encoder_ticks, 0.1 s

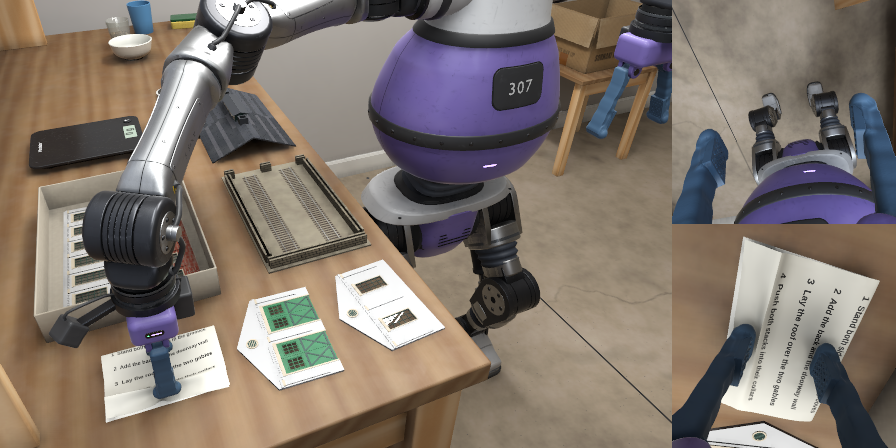R joints 92 63 -124 38 -68 74 62, 456 -726 19, -7 -5 -100, -100 2 7, 48. L joints 96 5 -82 86 95 -99 82, 442 -41 198, 0 0 -100, 0 -100 0, 100. Torso joints 242. Camera 930 -698 533, -75 31 -59, 39 92 -1
3099,2766,642,2475,1274,2895,2754,48,3141,2103,1113,3024,3134,925,2979,100,242

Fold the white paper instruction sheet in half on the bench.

3109,2786,634,2511,1258,2888,2765,62,3141,2101,1112,3021,3134,924,2978,100,241
